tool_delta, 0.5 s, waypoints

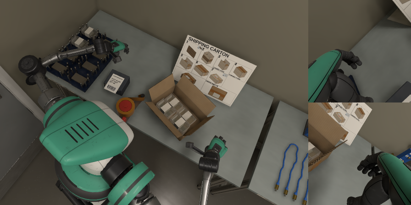R 348 1063 267, 9 99 11, 62 -14 77, 62, tips 15 8 125, 21 86 125, 4 86 126, -13 86 122, -27 88 109. L -103 1110 791, 3 100 6, -63 7 -77, 75, tips 15 -2 124, 23 -92 125, 6 -92 125, -10 -40 66, -21 -39 59. Base. Camera 2122, 7 91 42, 100 -8 0

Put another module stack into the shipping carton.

R500500500500500500501t500500500i500500500m500500500r500500500l500499500 L303522538508500490501t500500500i500500500r500500500l500500500 B500500500
